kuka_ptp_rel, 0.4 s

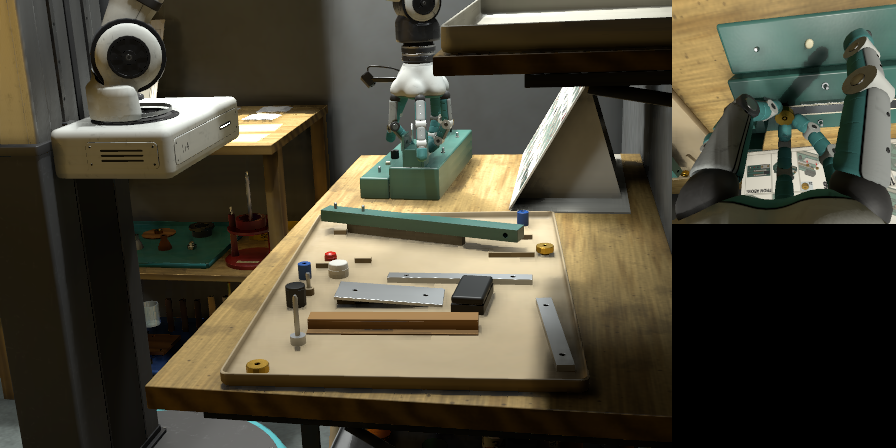R joints -27 24 110 0 45 0, 504 228 87, 0 0 -100, 89 45 0, 18, tips 0 -17 147, 94 -30 143, 11 14 147, -9 14 146, -97 -32 141. Torso joints 574. Base. Camera 764 -1410 438, -24 93 -29, 97 24 -6

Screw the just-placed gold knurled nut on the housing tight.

PTP_REL {A1 0.15, A2 -0.02, A3 0.01, A4 0.43, A5 -0.03, A6 13.46}
GRIP(2.4)
SET_thumb({thumb_x 0.0, thumb_y 5.4, thumb_z -4.7})
SET_index({index_x -2.0, index_y 0.8, index_z 1.5})
SET_middle({middle_x -4.2, middle_y -4.2, middle_z -4.4})
SET_ring({ring_x 1.7, ring_y -5.0, ring_z -3.6})
SET_little({little_x 4.6, little_y 1.8, little_z 3.1})
